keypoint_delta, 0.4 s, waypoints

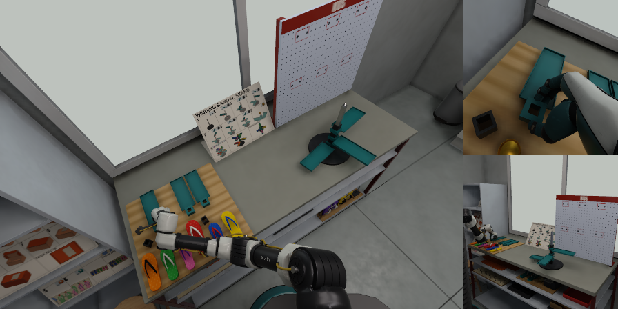R -465 980 366, -29 95 -15, -48 0 88, 34, tips 15 23 124, 24 71 125, 6 71 125, -10 40 59, -21 39 54. Base. Camera 1025, -10 79 60, 99 12 0

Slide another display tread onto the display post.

R519410510495500513509500487t504538485i496478493m499482493r500502497l500502498 B500500500
